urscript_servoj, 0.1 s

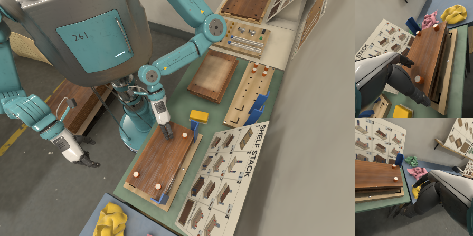R joints 17 30 -25 124 24 -84 44, 433 -163 221, -1 25 -97, 100 -1 -1, 47, tips 16 4 125, 16 89 125, 6 44 74. L joints 47 34 -84 116 11 -83 83, 395 98 133, 0 0 -100, -100 1 0, 96, tips 15 12 123, 24 -106 124, 7 -106 125. Torso joints 442. Base. Camera 719 62 808, -43 13 -89, 41 91 -6
servoj([0.3000, 0.5174, -0.4291, 2.1632, 0.4176, -1.4603, 0.7677]) # right
rq_move(131) # right
set_thumb([0.016, 0.004, 0.125]) # right
set_index([0.016, 0.089, 0.125]) # right
set_middle([0.006, 0.044, 0.074]) # right
servoj([0.8215, 0.5899, -1.4615, 2.0243, 0.1957, -1.4470, 1.4496]) # left
rq_move(0) # left
set_thumb([0.015, 0.012, 0.123]) # left
set_index([0.024, -0.106, 0.124]) # left
set_middle([0.007, -0.106, 0.125]) # left
set_torso([0.442])
set_base([0.000, 0.000, 0.0000])

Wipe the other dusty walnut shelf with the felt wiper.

set_index([0.016, 0.089, 0.126]) # right
servoj([0.8349, 0.5929, -1.4455, 2.0486, 0.2190, -1.4723, 1.4387]) # left
set_base([0.000, 0.000, 0.0001])
